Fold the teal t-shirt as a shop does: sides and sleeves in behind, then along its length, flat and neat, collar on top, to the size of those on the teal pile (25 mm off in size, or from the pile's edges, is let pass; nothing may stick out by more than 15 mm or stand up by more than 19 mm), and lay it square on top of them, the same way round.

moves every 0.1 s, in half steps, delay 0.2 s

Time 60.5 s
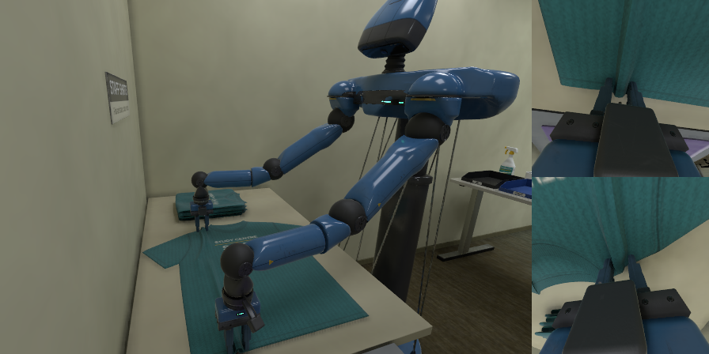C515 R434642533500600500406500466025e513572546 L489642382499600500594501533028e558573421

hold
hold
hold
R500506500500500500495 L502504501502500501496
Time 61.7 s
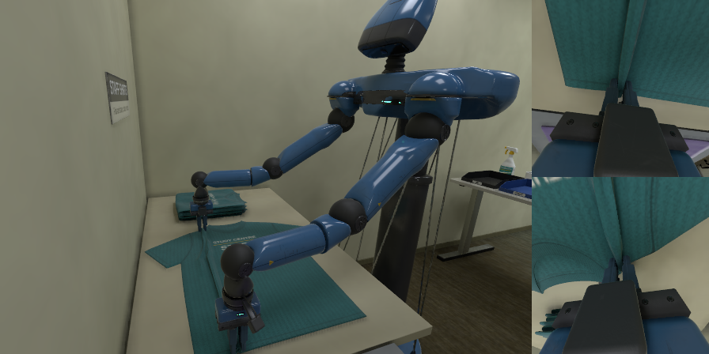C515 R435642533501600500406501466012e512571546 L489642382499600501594501533010e558573421

R500504500500500500497
R500504500500500500497 L502504501500500500503
hold
R500506500500500500504
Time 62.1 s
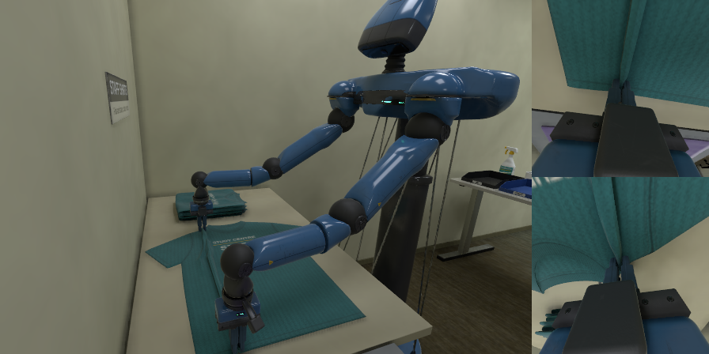C515 R435642533501600500406501466004e512571546 L488642382499600500594501533006e558573421

L502504501501500498500
R500504500500500500497 L502506501501500498497
R500504500500500500497
hold
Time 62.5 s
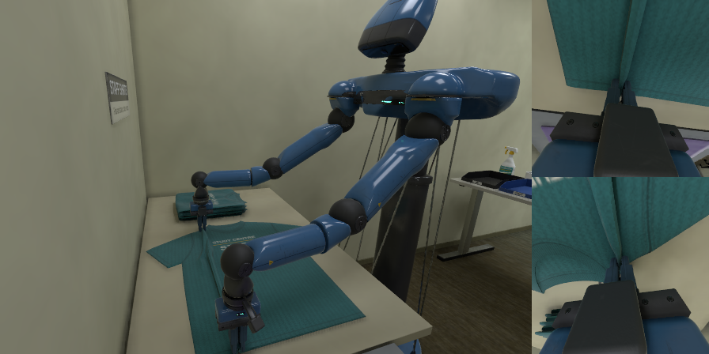C515 R434642532500600500406500466008e512572546 L489642382499600500594500533009e558573421

hold
R500504500500500500506 L502504501500500500503
R500504500500500500515
R500504500500500500495 L500506500501500498495
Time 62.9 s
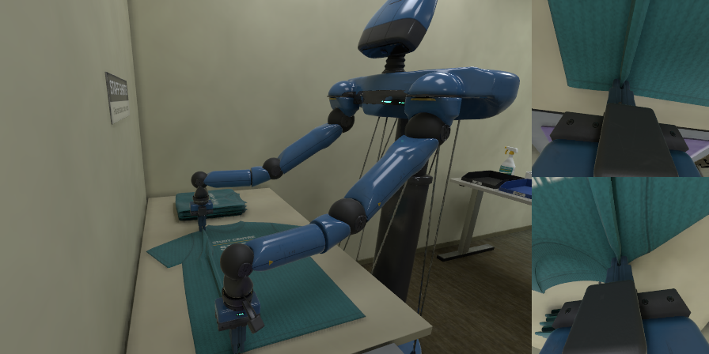C515 R434642532500600500406500466005e512572546 L489642382499600500594500533004e558572421

hold
L502504501
L502504501500500500500
hold
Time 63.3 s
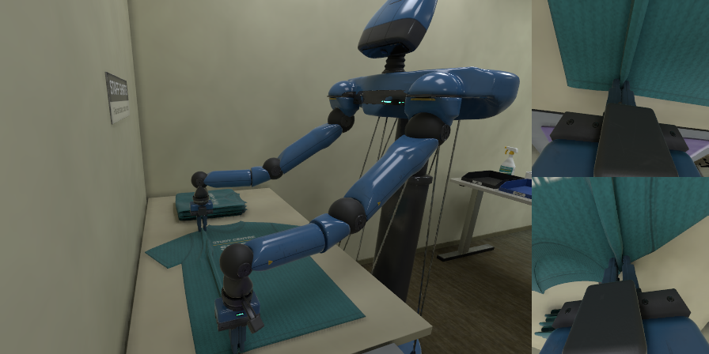C515 R434642532500600500406500466006e512572546 L489642382500600500594500533005e557572421

hold
hold
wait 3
R497492501500500504500 L500492500499500502500
R496480500499500506500 L498478499498500506500
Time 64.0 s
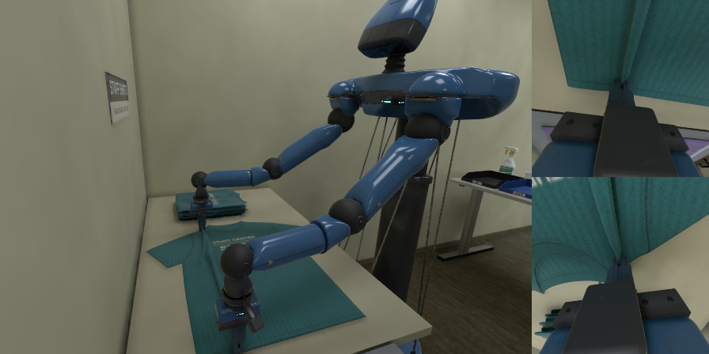C515 R434642532500600500406500466004e512572546 L489642382500600500594500533003e558573421

R496468498497500507500 L496468498498500510500
R497460497496500509500 L499460497498500510500
R496458498496500509500 L499458497496500509500
R496458500496500509500 L495460496496500509500
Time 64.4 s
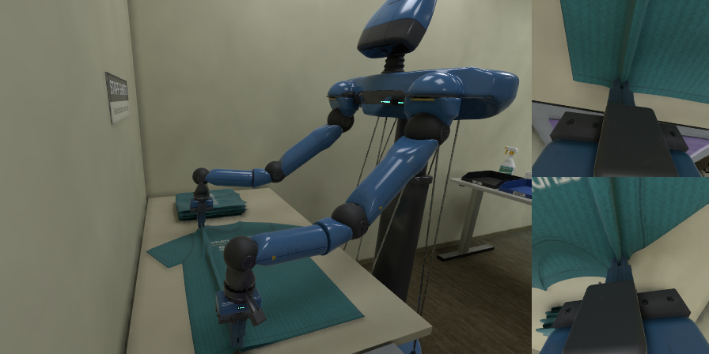C515 R433636532495600499406495466004e515575546 L488636382494600499594506533003e560576422

R496464500496500509500 L494466498497500507500
R498474499499500508500 L494474498497500507500
R498484499 L496486498
hold
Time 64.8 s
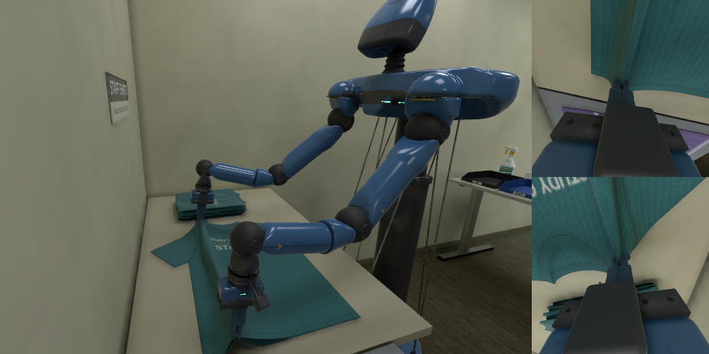C515 R433628532488599496407487466004e518579547 L487628381488599496594512533003e563579423

hold
hold
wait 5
R496488500498500506500 L498486499498500506500
R491474500496500509500 L494472499497498512500
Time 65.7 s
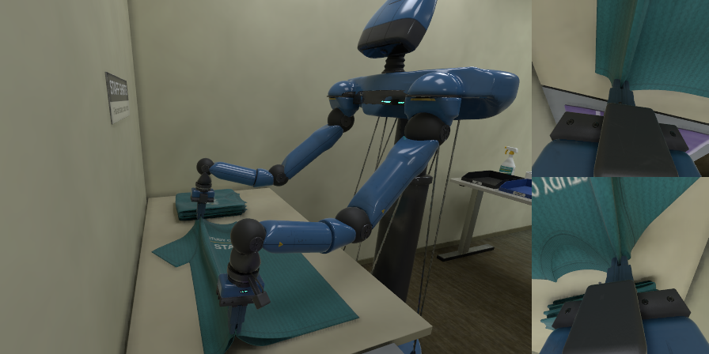C515 R433627532487599496407486466004e518579547 L487627381487599496594514533003e563579423

R491464500494500513500 L493464497496498514500
R490460498494500515500 L492458494494500515500
R489458495495500515500 L491456496494500515500
R489454495495500517500 L489454495495500517500
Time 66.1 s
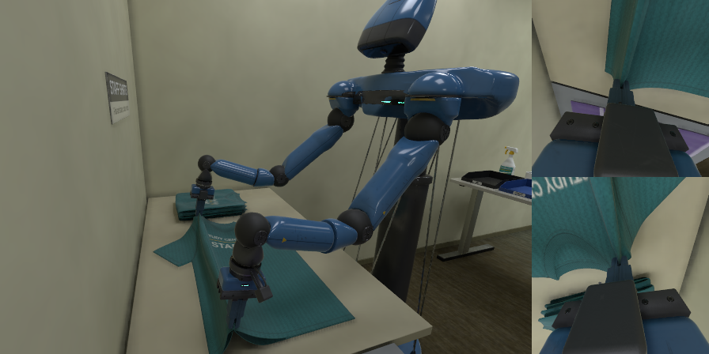C515 R431622532481598494408480467004e520581548 L485622381481598494592520533003e565581424

R487450494492500518500 L487448494494500519500
R485446495491500520500 L485442495494500519500
R485442495493500521500 L485442495493500521500
R487440494493500521500 L485442494493500521500
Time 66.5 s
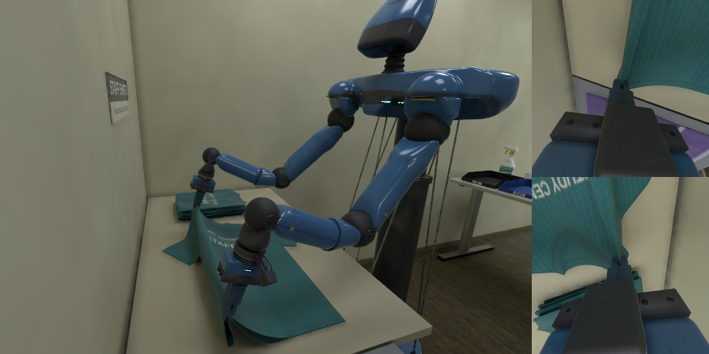C515 R428612531469594489411467468004e522583549 L483612380468594489589534532003e567583425

R485438494493500521500 L485442494493500521500
R483438493493500521500 L485440494490500522500
R483440495491500520500 L483440493490500522500
R484442497490500522500 L483438493493500521500
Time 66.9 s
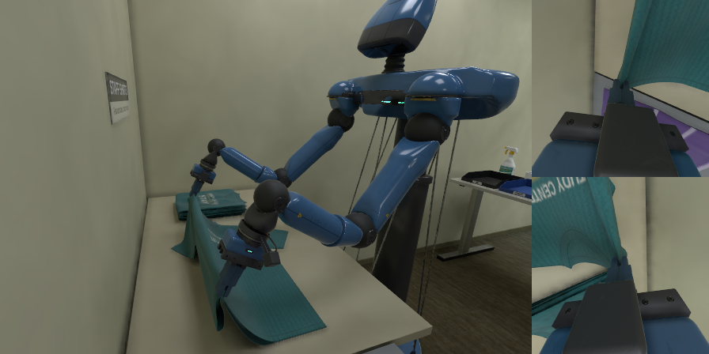C515 R425599529454587484418452470004e522584549 L479598379454587484582549530003e567584425

R484442497492500523500 L485440494493500521500
R486444496493500521500 L489444495493500521500
R487446494494500519500 L489448495494500519500
R488448497495500517500 L489450495493500517500
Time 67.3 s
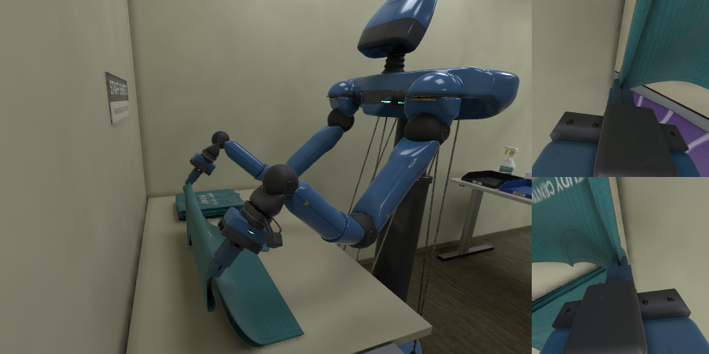C515 R421586528441578479427437474004e522584550 L476585377441578479573563526003e567584424

R488452497495500517500 L489452495493500517500
R490456498494500515500 L489456495495500515500
R492462499494500513500 L491464496496500514500
R494468498495500511500 L495470496495500511500
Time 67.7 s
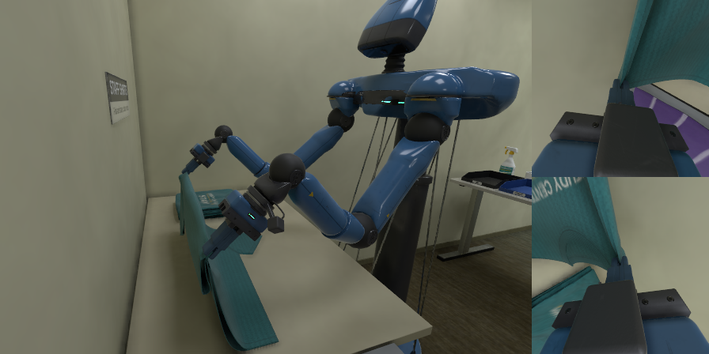C515 R418574527431568476436427476004e522583550 L473574376431568476564573523003e567583424

R496482498497500507500 L497482497497500507500
hold
R500500500
hold
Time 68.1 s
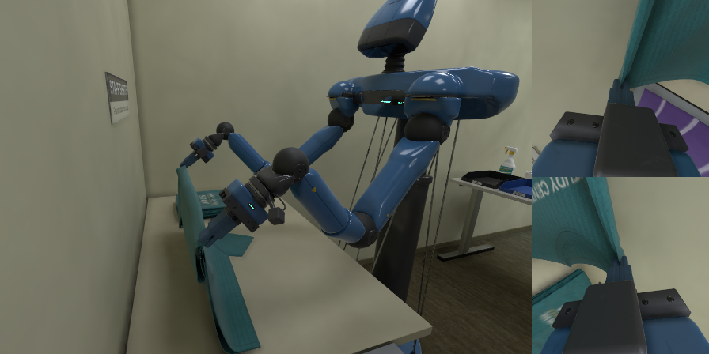C515 R417568527426562473442422479004e521583550 L472568375426562474558579521003e567583423

L502498501
R502496501
R502490501e503492499 L502492501e502492501
R500480500e503482499 L502482501e502482501
R502472501e502474501 L502470501e500472500
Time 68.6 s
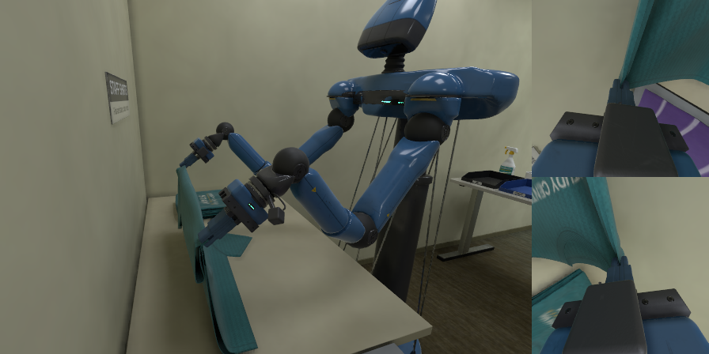C515 R417568527426562473442422479004e521583550 L472568375426562474558579521003e567583423

R502464501e502466501 L502462501e500466500
R501454503e500460500 L500454500e498458499
R501446503e496456498 L501448498e496454498
R500450500e496456498 L501450498e496456498
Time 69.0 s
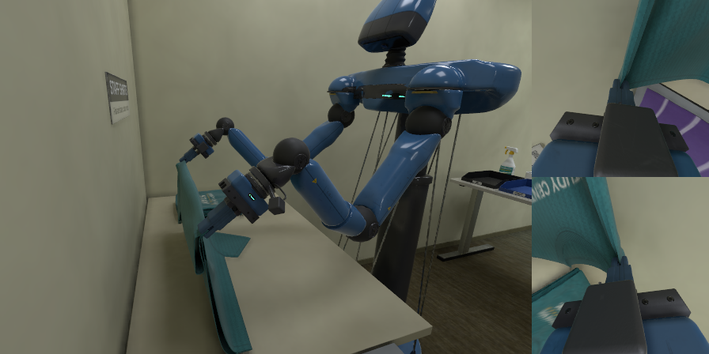C515 R417562527426562473442422479004e521577550 L472562376426562474558579521003e567577423

R500458500e501460498 L502456501e500460500
R500460500e503462499 L502460501e502462501
R502458501e503462499 L500460500e500460500
R502458501e500462500 L500458500e500460500
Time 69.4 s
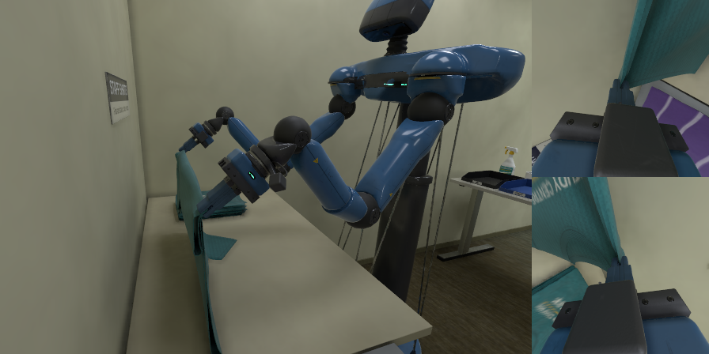C515 R417551527426562473442422479004e520567550 L472551375426562474558579521003e566567423

R502460501e502462501 L502458501e500462500
R500462500e503462499 L503462499e502462501
R500460500e503462499 L501460498e502460501
R502458501e500460500 L500458500e500460500
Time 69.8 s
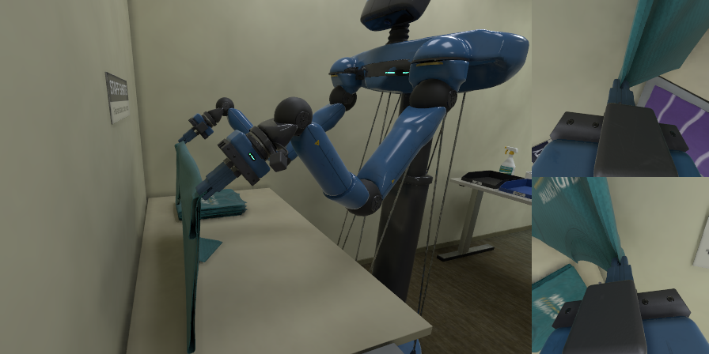C515 R417542527426562473442422479004e520558550 L472542376426562474558579521003e566558423

R502458501e502462501 L502458501e500462500
R499458502e500462500 L502460501e500462500
R499462502e502464501 L502462501e502462501
R502462501e503464499 L500462500e502462501
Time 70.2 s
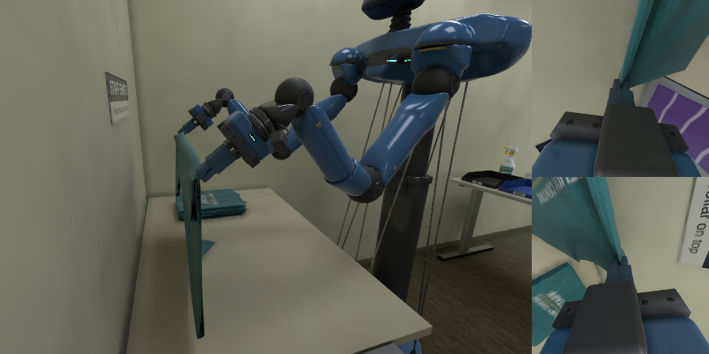C515 R417533527426562473442422479004e520549550 L472533375426562474558579521003e567549423

R502458501e503462499 L500458500e500460500
R502456501e500460500 L503456499e500460500
R502458501e500462500 L503458499e500460500
R500462500e503464499 L502462501e502462501
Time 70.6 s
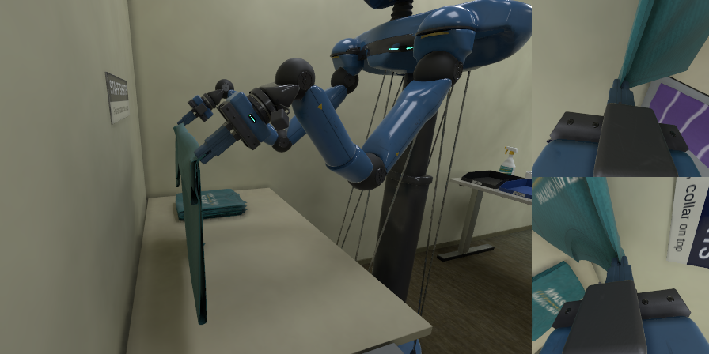C515 R417525527426562473442422479004e520540550 L472525376426562474558579521003e567540423

R500460500e503462499 L502460501e502462501
R502462501e503462499 L500460500e502462501
R502468501e506466501 L500468500e504464502
R502478501e506474501 L502478501e505474504
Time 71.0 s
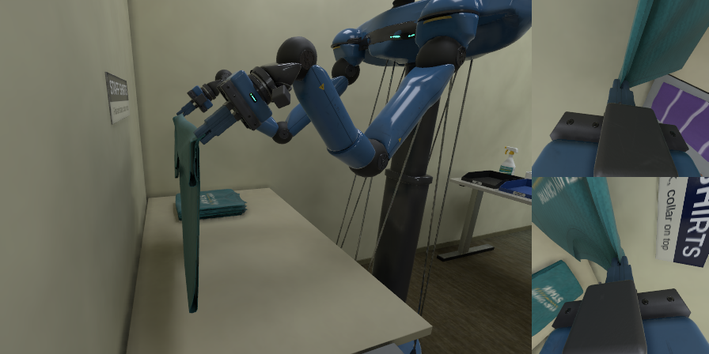C515 R417516527426562473442422479004e521531550 L472516376426562474558579521003e567532423

R502488501 L502488501
hold
hold
R497496501
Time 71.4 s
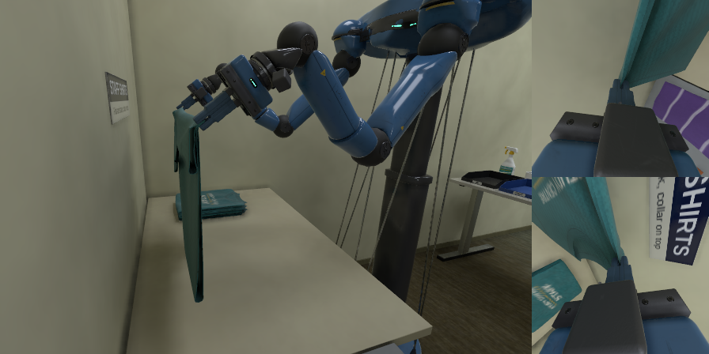C515 R417511527426562473442422479004e521526550 L472511376426562474558579521003e567526423

hold
hold
hold
L503498499
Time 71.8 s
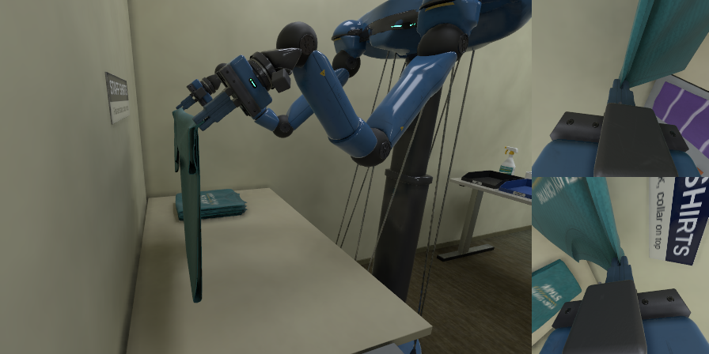C515 R417511527426562473442422479004e521526550 L471511376426562474558579521003e567526423

hold
hold
hold
R502498501
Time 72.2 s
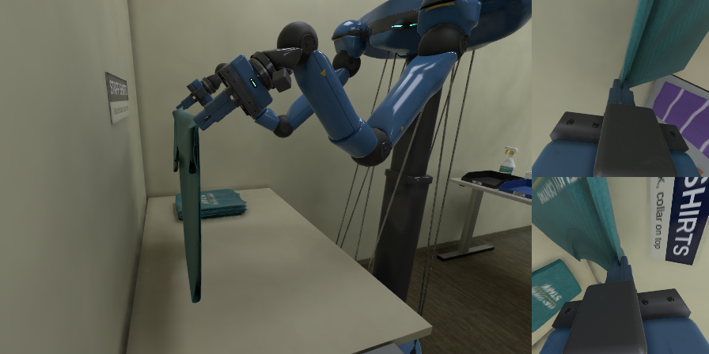C515 R417511527426562473442422479004e521526550 L472511375426562474558579521003e567526423

hold
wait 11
R498498499 L498498499
R496498498 L496498498 B498500500
R493498497 L494498498 B496500500
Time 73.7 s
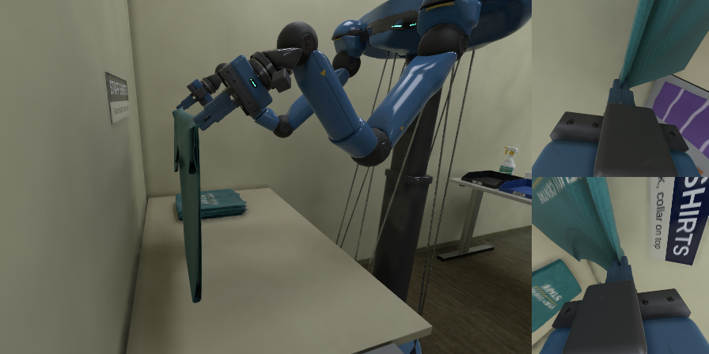C515 R417511527426562473442422479004e521526550 L472511375426562474558579521003e567526423

R492498499 L493496497 B494500500
R490496498 L491496496 B493500500
R486496496 L487498494 B491500500
R485498495 L483498495 B490500500
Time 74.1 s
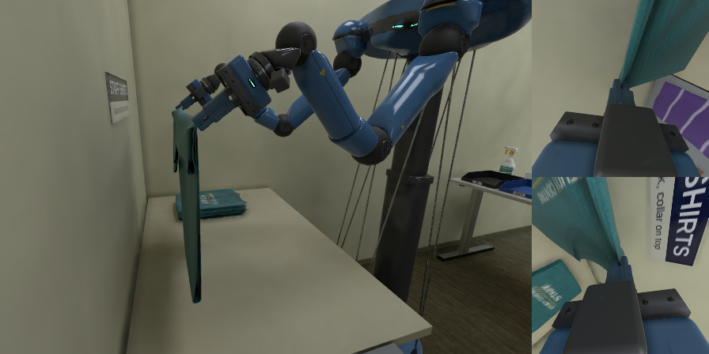C515 R416511526426562473441422479004e522525550 L471511375426562474558579521003e568525423

R481498494 L481498494 B489500500
R477498492 L478496490 B488500500
R475498491 L476498490 B486500500
R475496491 L475498491 B486500500
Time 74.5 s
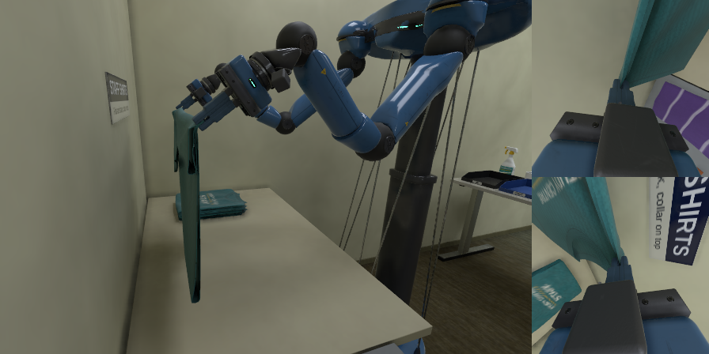C515 R416511527426562473442422479004e523522551 L471511375426562474558579521003e570523424

R478496490 L475496491 B485500500
R476496490 L475496491 B485500500
R472498490 L474498491 B484499500
R472498490 L472498490 B484499500
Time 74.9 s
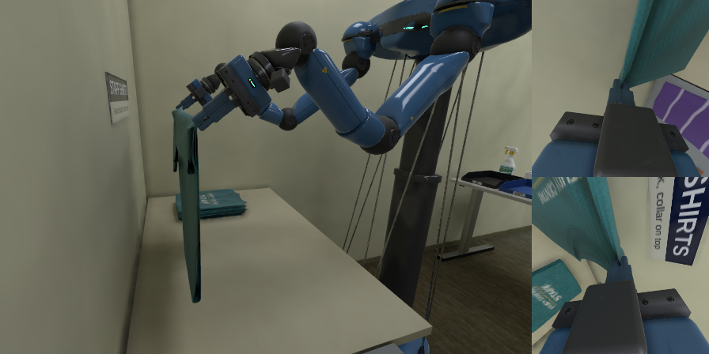C515 R417511526426562473441422479004e526518552 L471511375426562474558579521003e572518425

R472500490 L470498489 B484500501
R471498492 L472498490 B484500501
R474498491 L474498489 B484500500
R476496490 L474498489 B485500500
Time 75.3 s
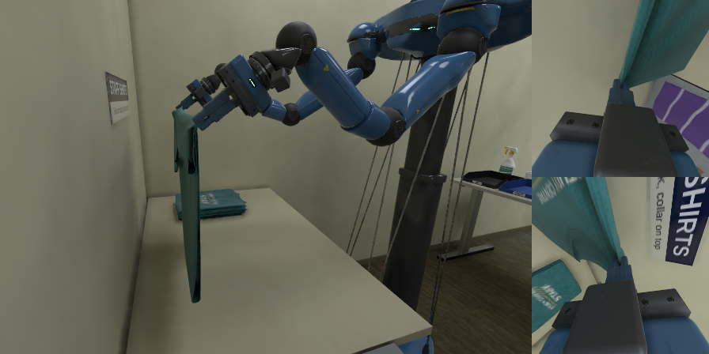C515 R417511526427562473441422479004e529513553 L471511375426562474558579521003e575513426

R475496491 L476498490 B486500500
R475498491 L475496491 B487500500
R476498494 L477498492 B487500500
R479500493 L480500491 B488500500
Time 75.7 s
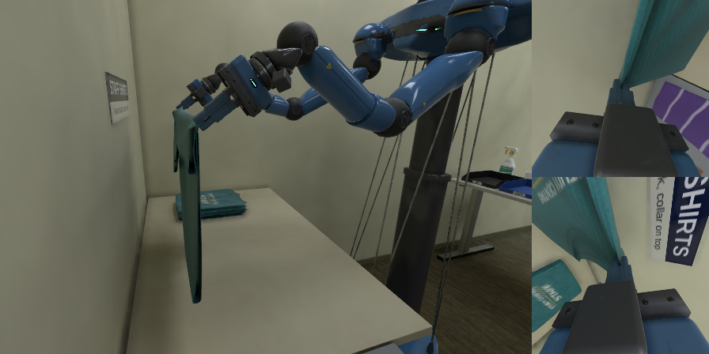C515 R417511526426562473442422479004e532507554 L472511375426562474558579521003e578508427

R481498494 L483498493 B490500500
R485498495 L486496496 B491500500
R487498494 L487498494 B492500500
R491498496 L489500495 B494500500
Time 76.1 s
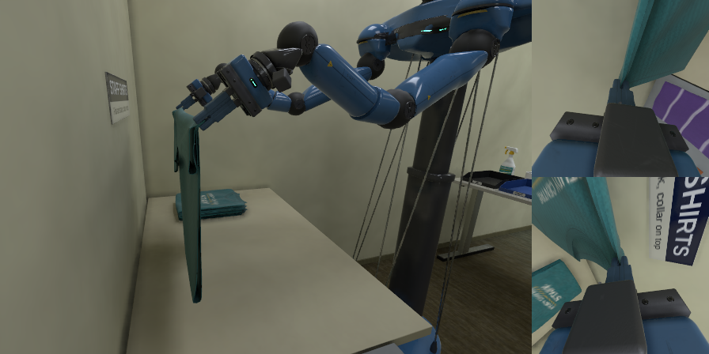C515 R417511526426562473442422479004e534502555 L472511375426562474558579521003e580503428

R492496499 L493498497 B496500500
L494498498 B497500500
R498502499
R500500500 L500500500
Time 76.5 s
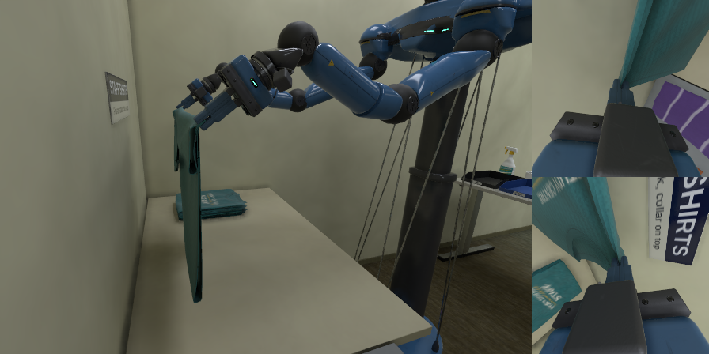C515 R417511526426562473442422479004e535499556 L472511375426562474558579521003e582500428

hold
hold
hold
hold
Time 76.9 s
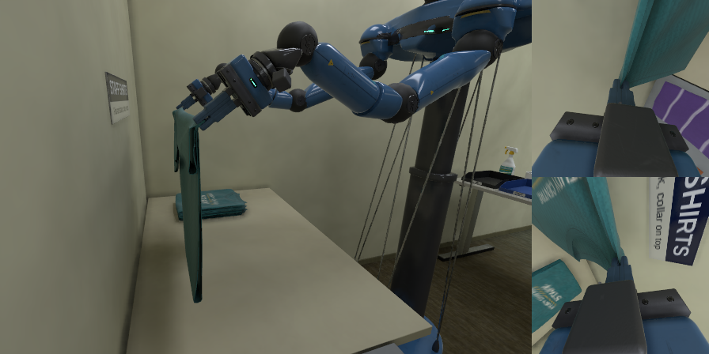C515 R417511526426562473442422479004e535499556 L472511375426562474558579521003e582499428

R502498501
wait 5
R517504507 L515506506
R529512513 L530514511
R539518517 L540518513
R543518516 L542520514
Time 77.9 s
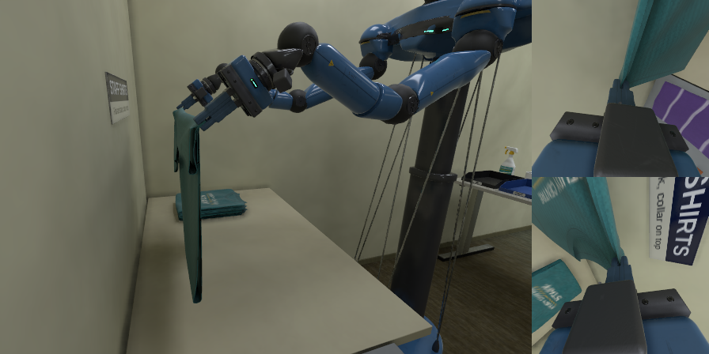C515 R418512527426562473442422479004e536501556 L473512376426562474558579521003e582501428

R546524515 L544528515
R546530515 L546532515
R547534518 L547534516
R550536520500502500500 L548536519
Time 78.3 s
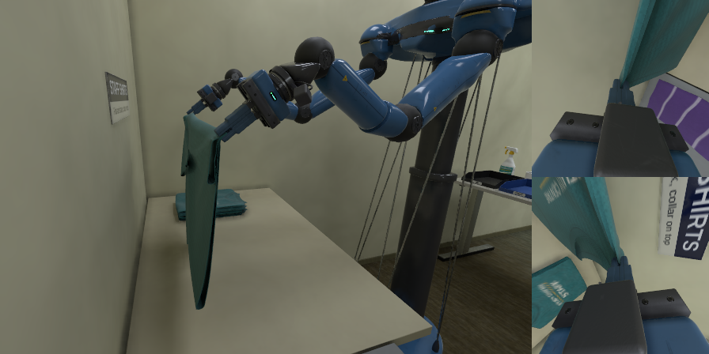C515 R427516530426562473442421479004e543512558 L482517379426562474558579521003e589513431

R553538519501502498500 L550540520499498497500
R555540519501500498500 L551544518
R557542520 L553548519501500498500
R557546520501500498500 L555550519
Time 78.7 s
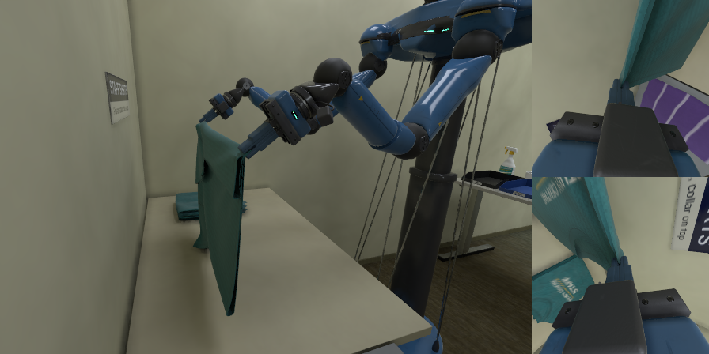C515 R438525534426563474441422479004e552524560 L493526383426562474559578521003e598524435

R555548519 L551550518501500498500
R552550520501500498500 L549548517501500498500
R550552520 L550550515501500498500
R550552520501500498500 L551552513501500498500
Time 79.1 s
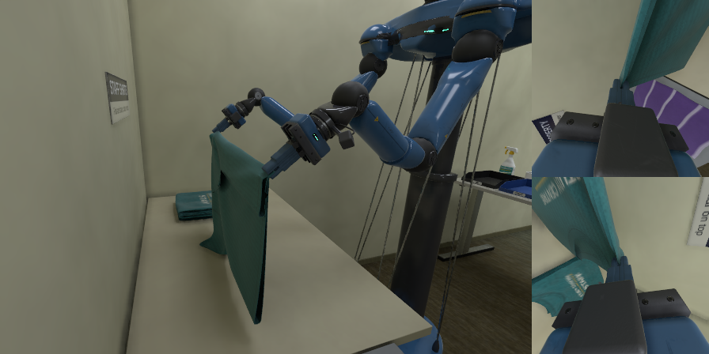C515 R451535539427564474440423479004e564534563 L504537387427563474560577522003e608534441

R547552516501500498500 L548552514501500498500
R544552515501500498500 L543550516501500498500
R542554514501500498500 L539548515
R536552513 L536548513501500498500
